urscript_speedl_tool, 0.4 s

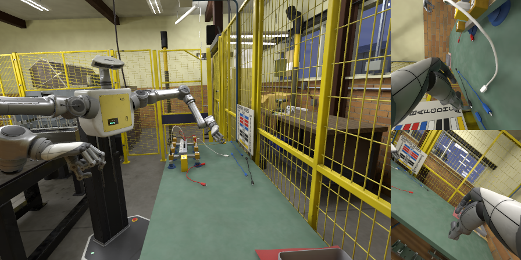R -329 258 583, 47 88 9, 86 -48 16, 12, tips 16 30 122, 18 71 124, 7 47 80, -11 43 71. L 186 416 1375, 65 67 -36, 37 14 92, 13, tips 16 -30 122, 18 -71 123, 7 -47 81, -10 -44 71. Base. Camera 1369, -1 22 98, 100 4 0

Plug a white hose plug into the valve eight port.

speedl(in_tool([0.000, 0.000, 0.000, 0.00, 0.00, 0.00]), a=5) # right
rq_move(225) # right
set_thumb([0.000, 0.000, 0.000]) # right
set_index([0.000, 0.000, 0.000]) # right
set_middle([0.000, 0.000, 0.000]) # right
set_ring([0.000, 0.000, 0.000]) # right
speedl(in_tool([0.028, 0.000, 0.058, -0.04, -0.26, 0.24]), a=5) # left
rq_move(223) # left
set_thumb([0.000, 0.000, 0.000]) # left
set_index([0.000, 0.000, 0.000]) # left
set_middle([0.000, 0.000, 0.000]) # left
set_ring([0.000, 0.000, 0.000]) # left
set_base([0.000, 0.000, 0.000])
